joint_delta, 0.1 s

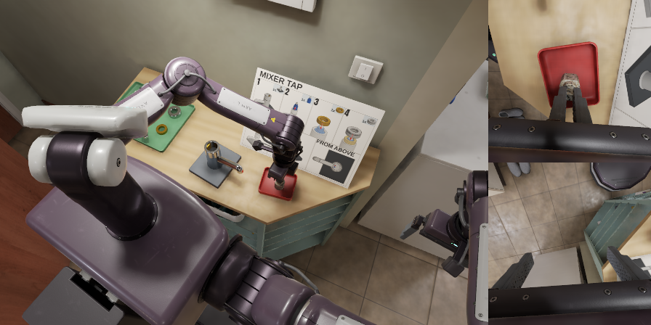R joints 3 118 -3 105 -81 27 106, 379 -483 326, 0 0 -100, 0 100 0, 110. L joints 91 -7 -119 70 -63 10 82, 470 -71 74, -1 0 -100, 100 5 -1, 9. Torso joints 850. Base. Camera 12 -248 1052, 39 28 -88, 55 -84 -2

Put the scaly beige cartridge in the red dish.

R500500499499500500499500 L496498498495501499501523 B500500500
